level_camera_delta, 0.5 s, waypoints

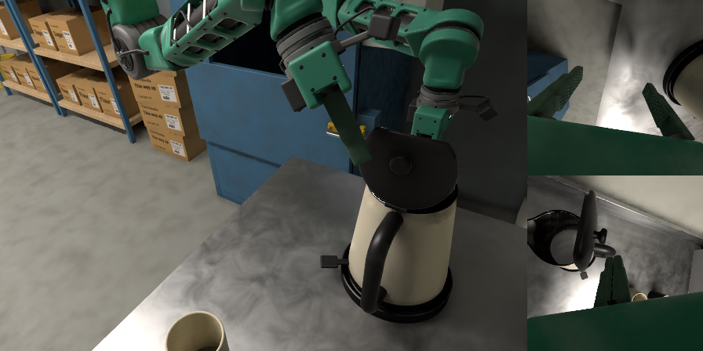R 95 268 349, 39 80 -46, -17 -42 -89, 0. L 279 468 605, 0 100 0, -57 0 -82, 104. Camera 1442, -6 61 79, 100 9 0

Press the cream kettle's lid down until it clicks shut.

R528509538500500500501 L500500500
